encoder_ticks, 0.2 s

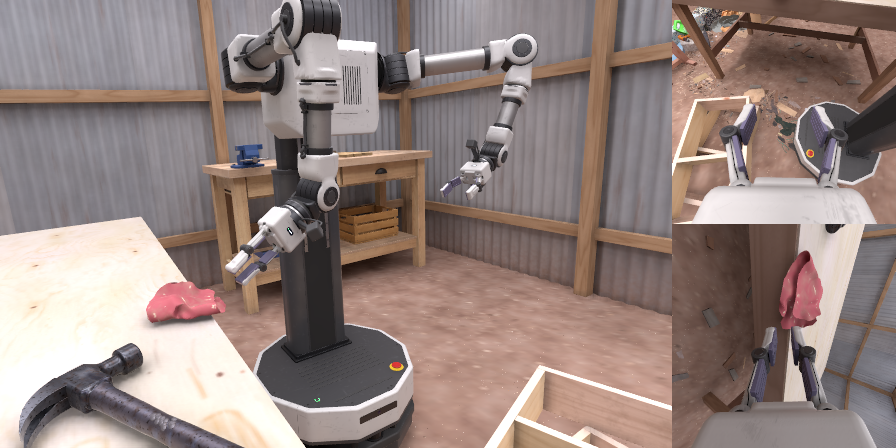R joints 98 -1 106 75 60 99, 473 -425 810, 16 -84 -52, 10 -51 85, 19. L joints 105 51 119 58 -43 -11, 340 253 852, 15 -89 -43, -99 -17 0, 70. Torso joints 702. Camera 1146 -615 1035, -84 49 -22, 51 86 -6
3164,2041,3251,2903,2732,3169,19,3245,2631,3406,2712,1555,1920,70,702

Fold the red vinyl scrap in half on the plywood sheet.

3088,2010,3184,2944,2833,3173,19,3244,2631,3406,2712,1554,1919,70,702
